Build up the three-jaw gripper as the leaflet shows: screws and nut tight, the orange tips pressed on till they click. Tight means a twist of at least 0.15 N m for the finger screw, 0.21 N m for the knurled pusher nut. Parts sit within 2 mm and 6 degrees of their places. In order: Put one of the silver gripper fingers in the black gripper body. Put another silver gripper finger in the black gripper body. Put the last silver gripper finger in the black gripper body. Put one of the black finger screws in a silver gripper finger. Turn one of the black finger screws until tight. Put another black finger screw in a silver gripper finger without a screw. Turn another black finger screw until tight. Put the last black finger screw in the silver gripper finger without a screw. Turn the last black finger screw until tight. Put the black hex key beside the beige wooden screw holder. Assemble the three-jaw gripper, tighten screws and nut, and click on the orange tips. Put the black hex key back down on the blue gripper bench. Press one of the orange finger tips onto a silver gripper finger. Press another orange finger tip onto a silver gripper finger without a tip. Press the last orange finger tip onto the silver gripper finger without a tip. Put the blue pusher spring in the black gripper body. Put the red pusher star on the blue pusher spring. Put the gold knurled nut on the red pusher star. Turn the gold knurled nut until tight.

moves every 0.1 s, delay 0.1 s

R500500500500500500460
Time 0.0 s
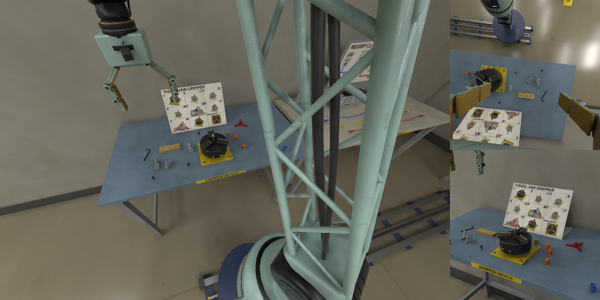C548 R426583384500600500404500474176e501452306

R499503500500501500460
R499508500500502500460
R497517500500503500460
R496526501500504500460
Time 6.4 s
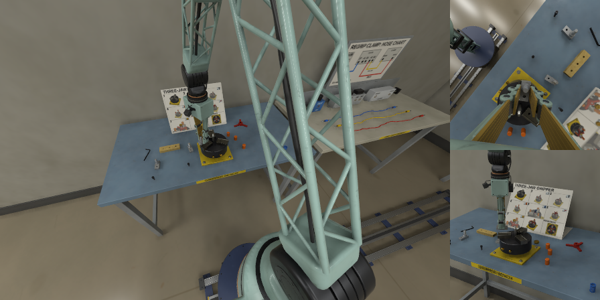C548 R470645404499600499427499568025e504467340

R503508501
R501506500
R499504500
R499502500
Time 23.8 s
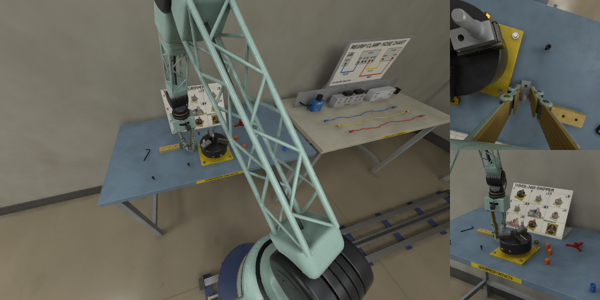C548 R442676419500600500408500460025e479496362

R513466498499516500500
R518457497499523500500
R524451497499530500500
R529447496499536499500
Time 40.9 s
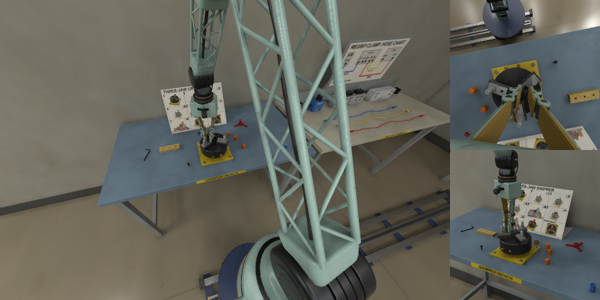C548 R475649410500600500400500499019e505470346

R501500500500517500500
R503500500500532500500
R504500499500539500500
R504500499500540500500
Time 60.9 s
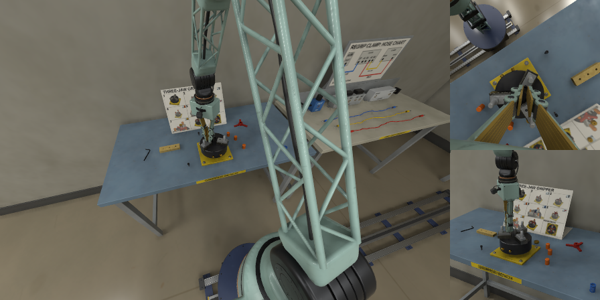C548 R476649410499600500412499548011e506470346

R503500498499539499500
R502500497499539500500
R502500497499540501500
R501500497500539500500
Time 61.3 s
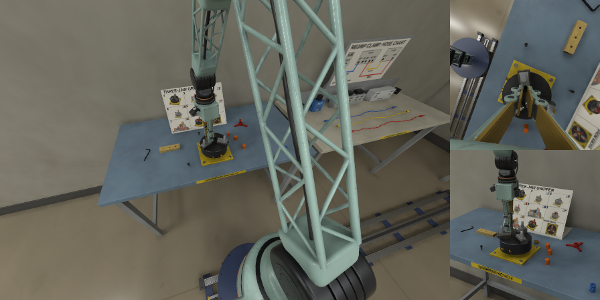C548 R477649408500600500456500590011e506469345

R501500497500536499514
R500500498499521499508
R500500500499502500500
R500501502499481500500
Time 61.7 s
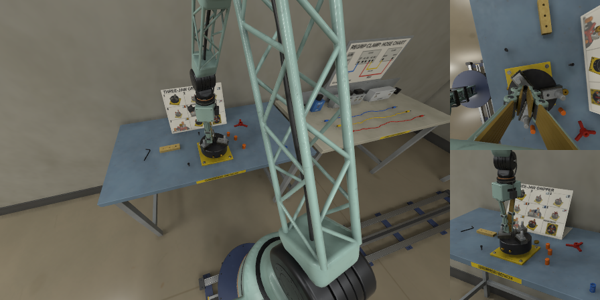C548 R477649407500600501503499600023e506469345

R500500502500466500500
R499500503500461500500
R499500503500461500500
R498500504500461500500
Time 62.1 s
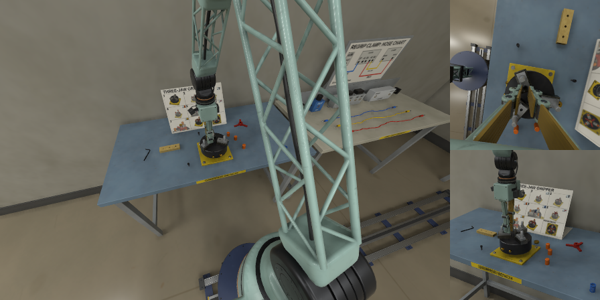C548 R477649408500600500462500592019e506469345

R498500503500461500500
R497500502500460500500
R497500502500460500500
R497500501500461500500
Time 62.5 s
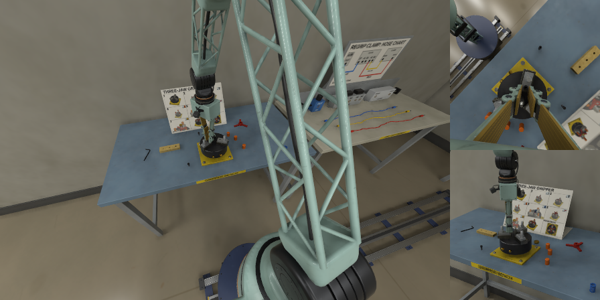C548 R476649410500600500412500547019e506470346

R497500500500461500500
R497501500500464500481
R498500500500480500500
R499500500500498500500
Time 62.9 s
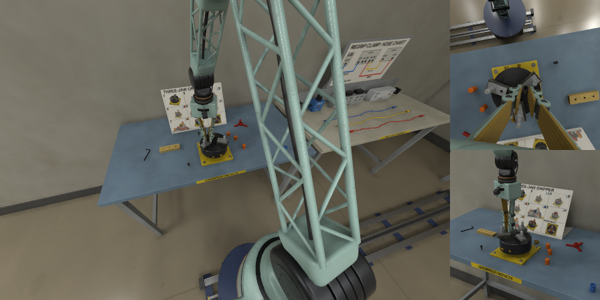C548 R475649410500600500400500497019e505470346

R501500500500518500500
R503500500500533500500
R504500499500540500500
R504500499500540500500
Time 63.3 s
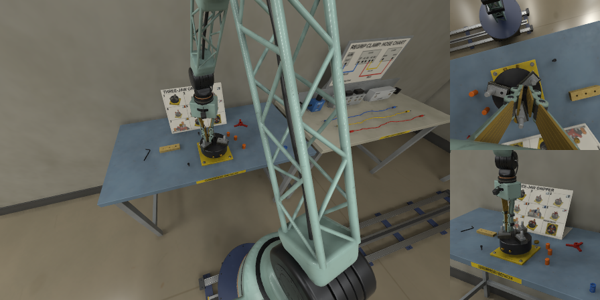C548 R475649410500600500402500518012e505470346

R503500499500539500500
R503500498500539500500
R502500498500539499500
R502500497499539499500
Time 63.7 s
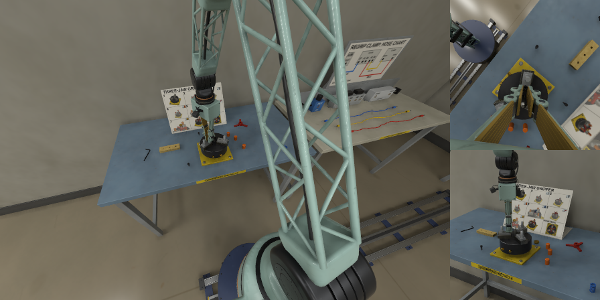C548 R476649409499600501431499572012e506470345

R502500497499539500500
R501500497499539501500
R501500497500537500514
R501500498500521499507
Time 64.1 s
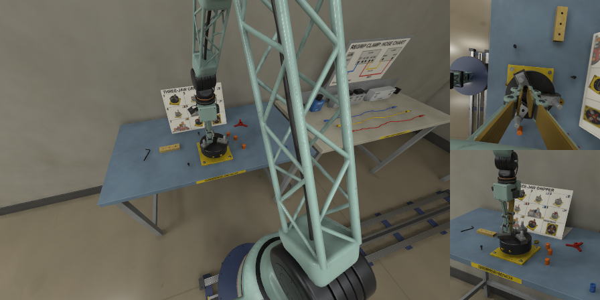C548 R477650408499600500492500600012e506469345

R500500500500502500500
R500500502499482500500
R499500503499467499500
R499500503500461500500
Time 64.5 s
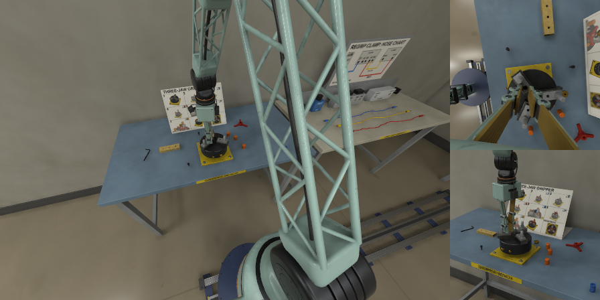C548 R477649408500600500492500600020e506469345

R499500503500460500500
R499500503500460500500
R497501503500461500500
R497500502500461500500
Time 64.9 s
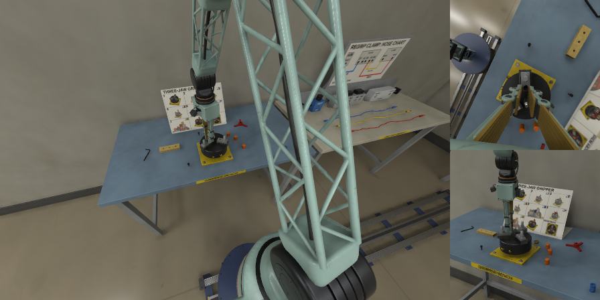C548 R476650409500600500430500572020e506470346

R497500502500461500500
R497500502500461500500
R497500501500460500500
R497500500500463500500
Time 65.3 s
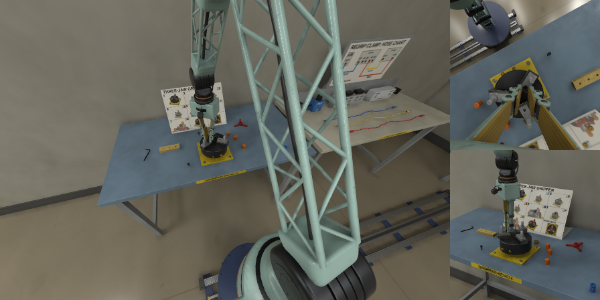C548 R475649410500600500402500518020e505470346

R498501500500478500500
hold
hold
hold
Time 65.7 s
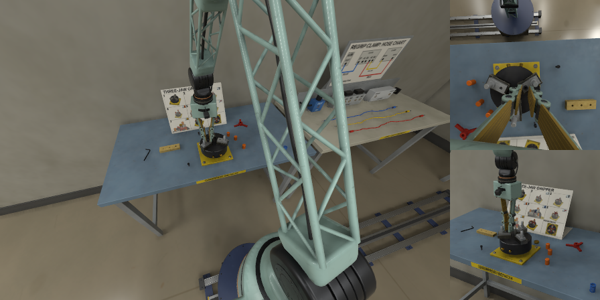C548 R474650410500600500400500490020e505471346

R500500500500502500481
R500500500500505500500
R502500500500519500500
R503500499500533500500
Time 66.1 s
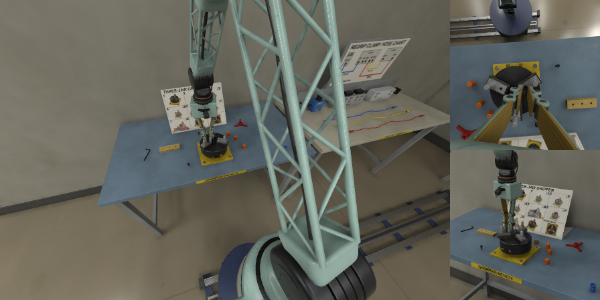C548 R474650410500600500400500494012e505471346

R503500499500539500500
R503500498500540500500
R503500498500539500500
R503500498500539500500
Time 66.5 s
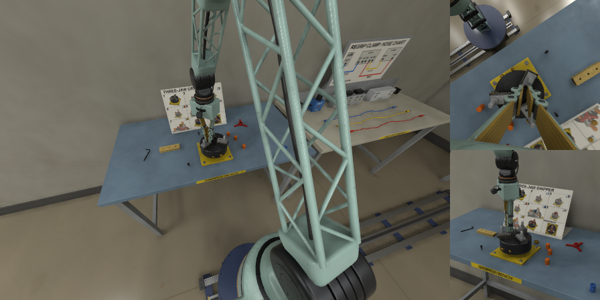C548 R476650410499600500412499548011e506470346

R502500497499539499500
R502500497499539500500
R501500497499539500500
R501500497499539500500
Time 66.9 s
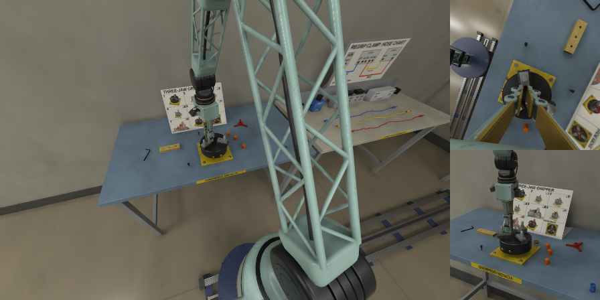C548 R477650409500600501456499590011e506469345

R500500497499536500514
R500500498500521500508
R500500500500502500500
R500500502500482500500
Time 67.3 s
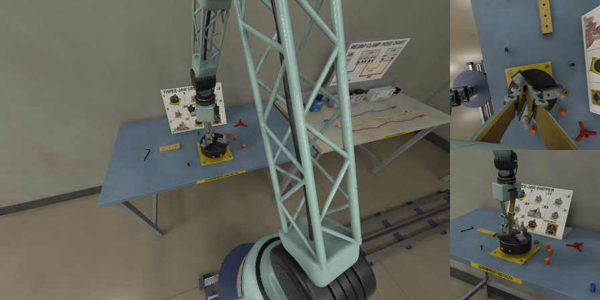C548 R477650407500600501503499600011e506469345

R500501503500467500500
R499500503500461500500
R498500503500460500500
R498500503500460500500
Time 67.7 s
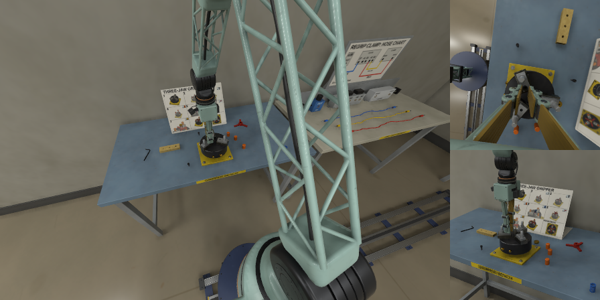C548 R477650409500600501455499589019e506470345

R498500503500460500500
R498500502500461500500
R497500502500461500500
R497500501500461500500
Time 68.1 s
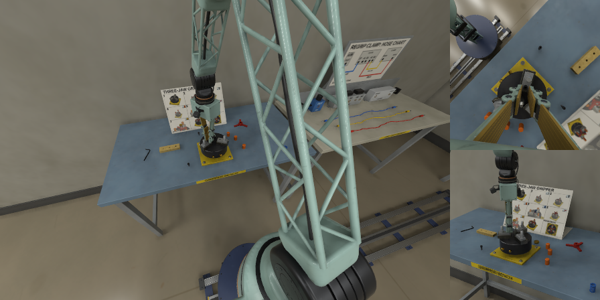C548 R476650410500600500412500547019e506470346

R497500501500461500500
R497500500500464500481
R498501500500479500500
R499500500500498500500
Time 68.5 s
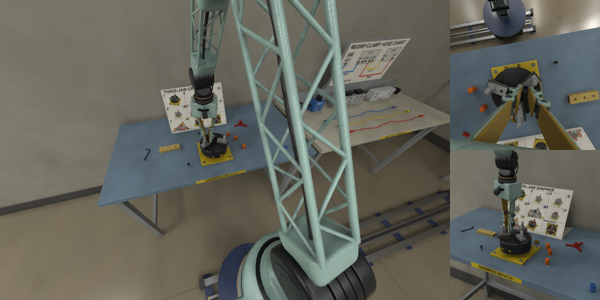C548 R474650410500600500400500493019e505470346

R501500500500519500500
R503500500500534500500
R504500499500539500500
R503500499500539500500
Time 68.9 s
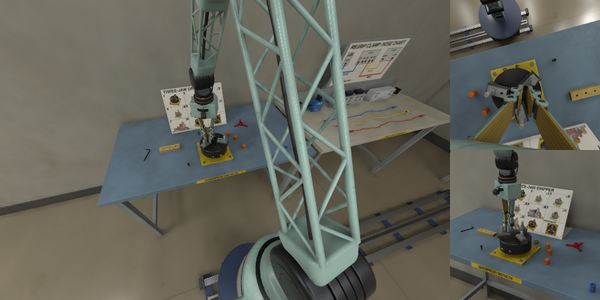C548 R475650410499600500402499519012e505470346

R503500498500539499500
R503500498500539499500
R503500498499540500500
R502500497499539501500
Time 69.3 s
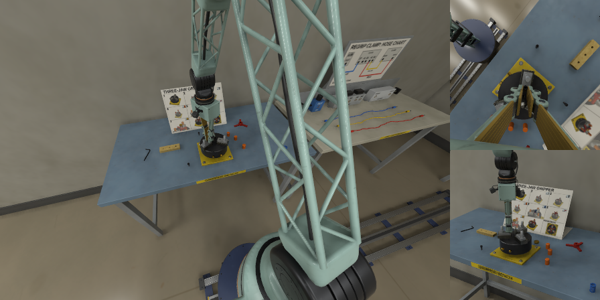C548 R476650409500600501431499572012e506470345

R502500497499539500500
R501500497500539498500
R501500497500536499514
R500500498499521501507
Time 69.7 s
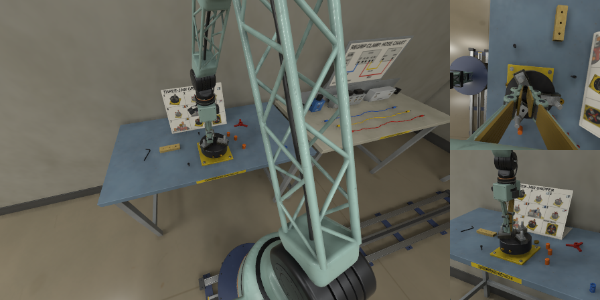C548 R477650408502600501491499600012e506469345

R500500500499502502500
R500500502499482501500
R500500502499467500500
R499500503499461500500
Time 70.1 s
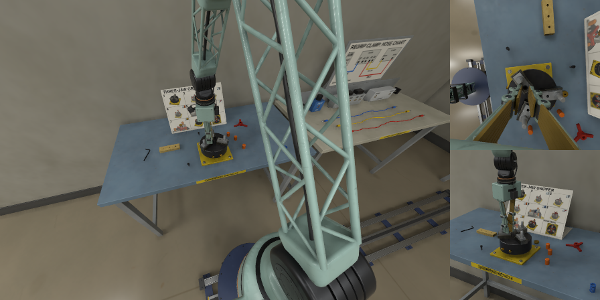C548 R477650408500600501484499599020e506469345

R499500503500460500500
R498500503500461500500
R497500503500461500500
R497500503500461500500
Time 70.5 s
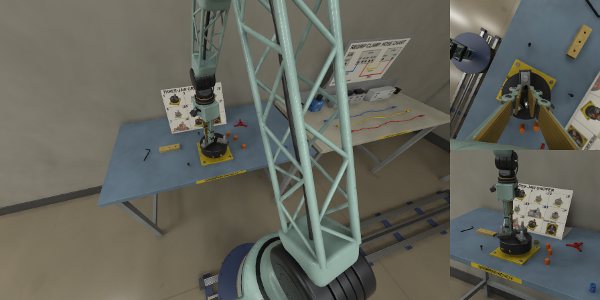C548 R476650409500600500436500577020e506470346

R497500502500461500500
R497501501500460500500
R497500500500460500500
R497500500500464500481
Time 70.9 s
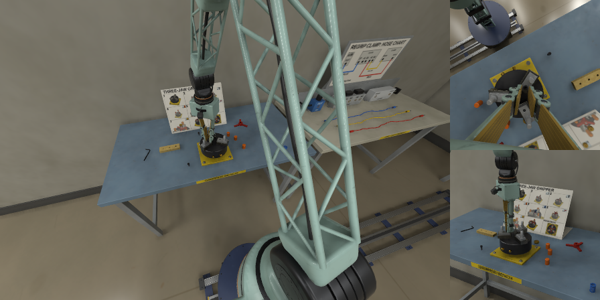C548 R475650410500600500402500518020e505470346

R498500501500480500500
R500500500500499500500
R502500500500518500500
R503500500500533500500
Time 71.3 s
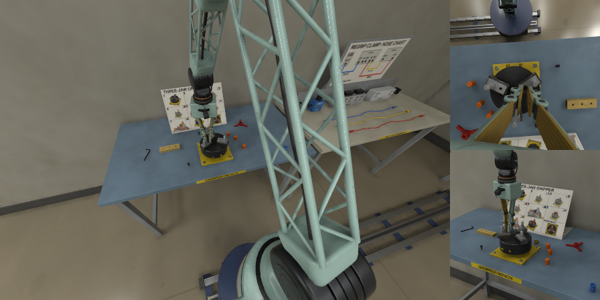C548 R474650410500600500400500494012e505471346

R504500499500539500500
R503500499500540500500
R503500498500539500500
R503500498500539499500
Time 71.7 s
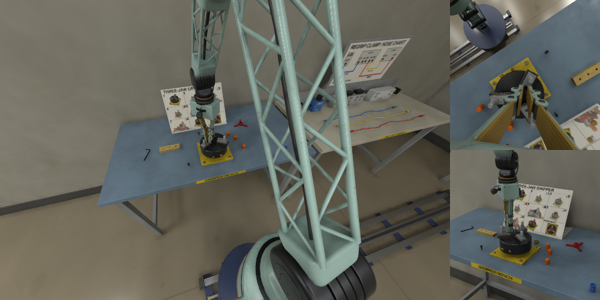C548 R476650410499600500412499548011e506470346

R503500498499539499500
R502500497499539500500
R502500497499539501500
R501500497500540500500
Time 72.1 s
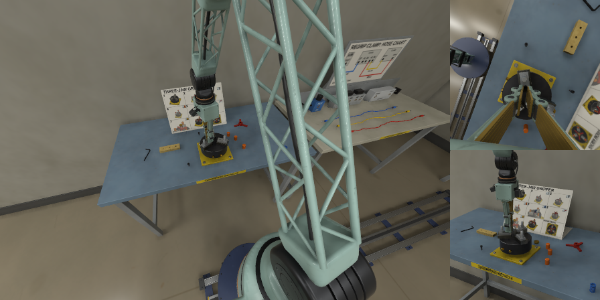C548 R477650408499600500463500593011e507469345

R501500497500537499500
R500500498499522499500
hold
R500500500499501501500
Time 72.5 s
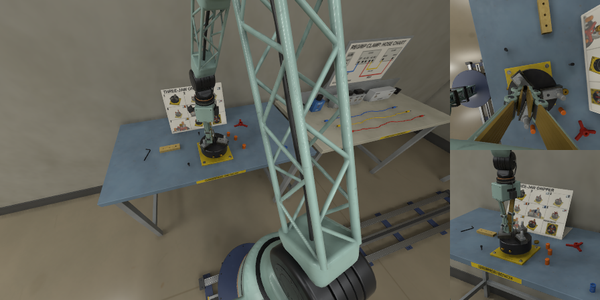C548 R477650407501600500505500600011e506469345

hold
R501500500501499499515
R500500500500498500508
R500500500500495500500
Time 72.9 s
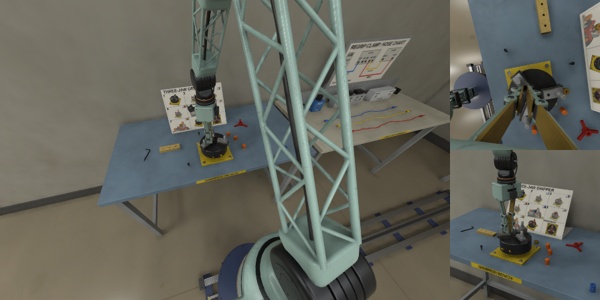C548 R477650407500600500505500600011e506469345

R500501502500481500500
R500501503500467500500
R500500503500462500500
R498499503500461500500
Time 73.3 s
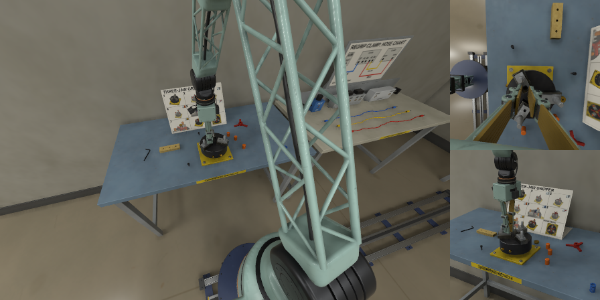C548 R477650408500600500469500595019e506469345

R498500503500460500500
R498501503500460500500
R497500502500461500500
R497500502500461500500
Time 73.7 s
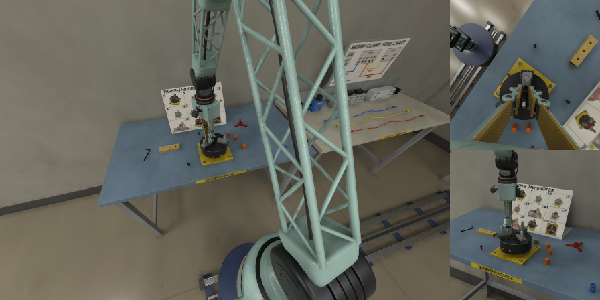C548 R476650409500600500420500560019e506470346

R497500502500461500500
R497500501500461500500
R497500500500464500481
R498500500500479500500
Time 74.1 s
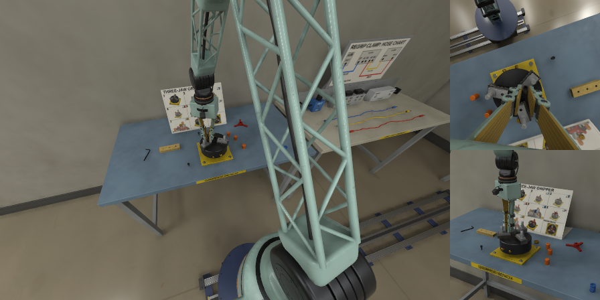C548 R475650410500600500400500504019e505471346

R499500500500498500500
R501500500500519500500
R503500500500534500500
R504500499500539500500
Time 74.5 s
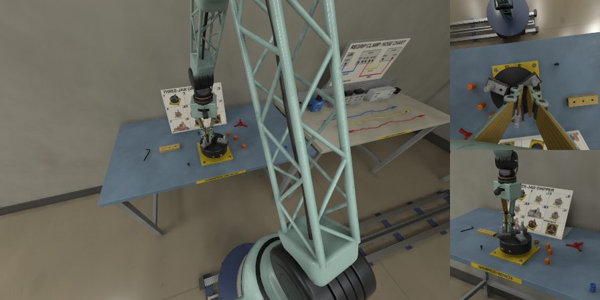C548 R475650410500600500401500511012e505470346

R503500499500540500500
R503500498500539500500
R503500498500539499500
R502500497500539499500
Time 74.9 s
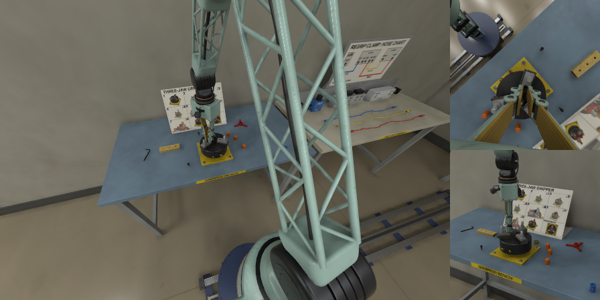C548 R476650409499600501425499567012e506470346

R502500497499539500500
R501500497499539501500
R501500497499540501500
R501500497500536499514
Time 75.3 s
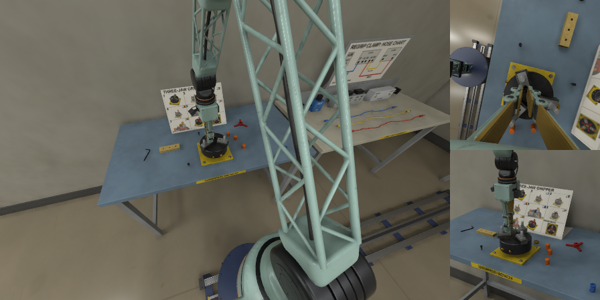C548 R477650408499600500470500595012e506469345

R500500498500520499507
R500500500499502500500
R500500502499482500500
R500500503500467500500
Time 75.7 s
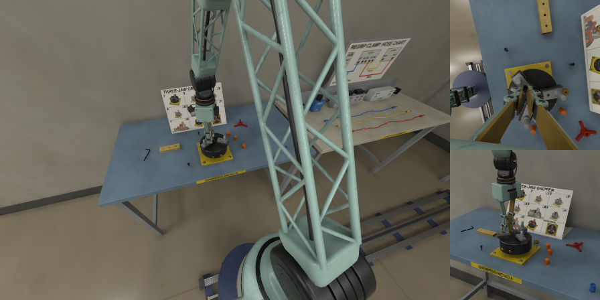C548 R477650408500600500498500600012e506469345

R499500503500460500500
R499500503500460500500
R498500503500461500500
R498500503500461500500
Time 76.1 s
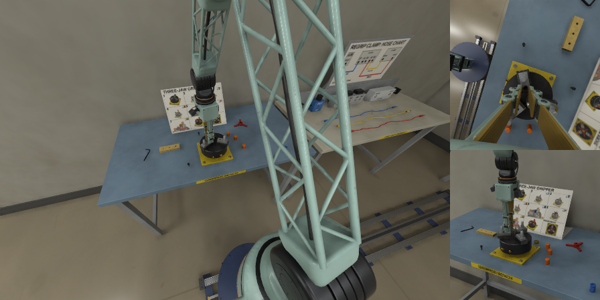C548 R477650409500600500448500586019e506470346

R497500503500461500500
R497500502500460500500
R497500501501460500500
R497501500501461500500
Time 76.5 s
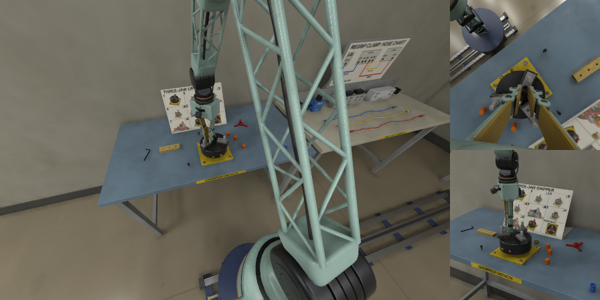C548 R475650410500600500408500540019e506470346

R497500500500464500481
R498500500500480500500
R500500500500499500500
R502500500500518500500
